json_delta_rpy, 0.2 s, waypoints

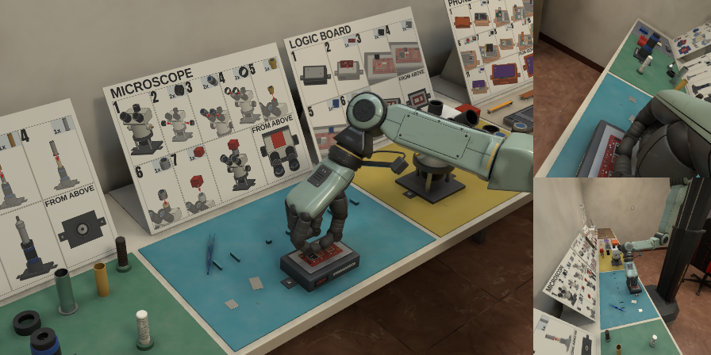R 466 224 42, -10 2 -100, 21 98 0, 0, tips 22 45 128, 25 66 130, 8 53 84, -13 49 75. Camera -154 936 790, 62 -58 -53, -68 -74 1

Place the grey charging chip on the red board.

{"arm": {"position": {"x": -1.7, "y": 1.0, "z": -3.5}, "rotation": {"roll": -0.1, "pitch": 0.4, "yaw": 0.6}, "thumb": {"thumb_x": -0.4, "thumb_y": 1.9, "thumb_z": -0.5}, "index": {"index_x": 0.0, "index_y": -1.4, "index_z": -0.7}, "middle": {"middle_x": -0.1, "middle_y": 0.0, "middle_z": -0.1}, "ring": {"ring_x": 0.0, "ring_y": 0.0, "ring_z": -0.1}}}
